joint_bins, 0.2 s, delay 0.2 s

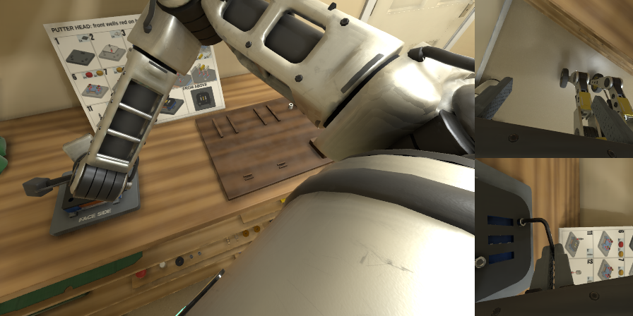R joints 103 4 -132 103 -151 72 39, 539 -11 82, 88 0 -47, 47 1 88, 4. L joints 105 83 -81 124 -74 109 -140, 310 342 224, 0 0 -100, -7 -100 0, 110. Torso joints 414. Base. Head -44 51. Camera 94 -53 431, 46 -43 -78, -69 -72 0

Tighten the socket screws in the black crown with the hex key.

130 129 129 130 129 128 127 1 128 128 128 128 128 128 128 255 128 128 128 128 128 128
